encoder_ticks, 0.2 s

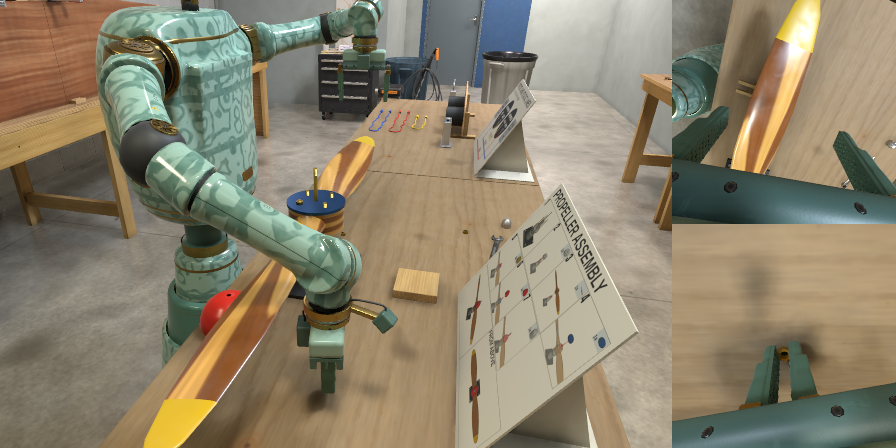R joints 76 56 -101 57 -105 74 -32, 493 -511 888, 0 0 -100, 21 -98 0, 12. L joints 103 59 -84 119 -122 124 115, 390 259 1169, 0 0 -100, 99 13 0, 110. Torso joints 410. Base. Camera 637 -1046 1433, -22 87 -44, 97 24 0
2916,2682,901,2692,854,2894,1681,12,3222,2717,1092,3402,657,3460,3359,110,410,0,0,2048

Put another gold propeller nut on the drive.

2993,2723,873,2765,830,2950,1584,7,3222,2717,1093,3402,657,3460,3359,110,410,0,0,2048
